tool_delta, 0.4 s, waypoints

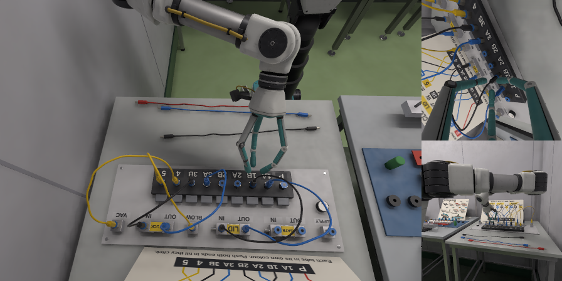R 106 553 189, -10 76 -64, 84 41 35, 26, tips 0 -20 200, 17 10 200, -17 10 200. Base. Camera 654, -1 90 43, 100 1 0

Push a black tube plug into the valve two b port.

R504501488t500499499i500500500m500500500 B500500500
